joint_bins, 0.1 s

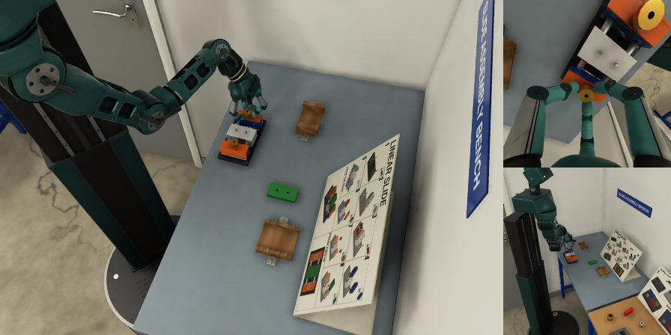R joints -108 25 73 -36 -81 -115, -7 464 74, 0 -1 -100, -73 -68 1, 29, tips 0 -24 151, 19 11 151, -20 11 151. Torso joints 844. Base. Camera 791 79 1128, -49 23 -84, 51 86 -6

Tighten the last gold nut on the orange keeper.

133 122 137 153 145 81 55 128 127 129 128 128 128 127 129 129 128 128 128 128
